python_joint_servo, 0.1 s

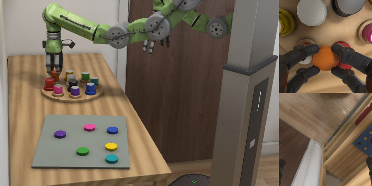R joints -17 -36 90 65 105 165 32, 410 -97 140, 0 0 -100, 0 100 0, 126, tips 18 -74 147, 18 74 147, -18 74 147, -18 -74 147. L joints 18 38 19 48 130 135 56, 619 377 86, -1 0 -100, -56 83 0, 16, tips 20 15 145, 18 -17 145, -18 -16 145, -18 17 145. Torso joints 679. Base. Camera -798 1706 802, 54 -75 -39, -80 -60 5
right.servo_j([-0.297, -0.636, 1.572, 1.130, 1.829, 2.877, 0.556])
right.gripper.move(0.126)
right.move_thumb(0.018, -0.074, 0.147)
right.move_index(0.018, 0.074, 0.147)
right.move_middle(-0.018, 0.074, 0.147)
right.move_ring(-0.018, -0.074, 0.147)
left.servo_j([0.321, 0.664, 0.336, 0.843, 2.266, 2.350, 0.970])
left.gripper.move(0.016)
left.move_thumb(0.020, 0.015, 0.145)
left.move_index(0.018, -0.017, 0.145)
left.move_middle(-0.018, -0.016, 0.145)
left.move_ring(-0.018, 0.017, 0.145)
torso.move(0.679)
base.move(0.000, 0.000, 0.000)

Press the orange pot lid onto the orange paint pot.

right.servo_j([-0.297, -0.638, 1.574, 1.130, 1.829, 2.878, 0.555])
left.servo_j([0.271, 0.762, 0.242, 0.790, 2.338, 2.245, 1.072])
left.gripper.move(0.002)
left.move_thumb(0.018, -0.003, 0.136)
left.move_index(0.020, 0.012, 0.130)
left.move_middle(-0.016, 0.013, 0.130)
left.move_ring(-0.016, -0.013, 0.130)
